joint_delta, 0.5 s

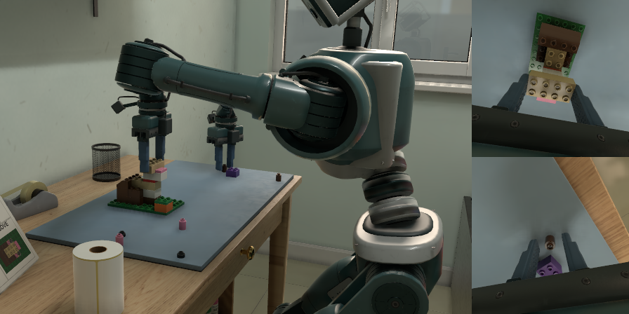R joints 87 69 -100 102 -93 78 -121, 435 -362 33, 0 0 -100, -42 -91 0, 36. L joints 101 16 -103 87 -78 82 -112, 474 27 121, 0 1 -100, -2 -100 -1, 63. Torso joints 298. Base. Camera -134 1160 449, 32 -92 -23, -94 -34 4

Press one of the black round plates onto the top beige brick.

L498499499500499498501513 B500500500
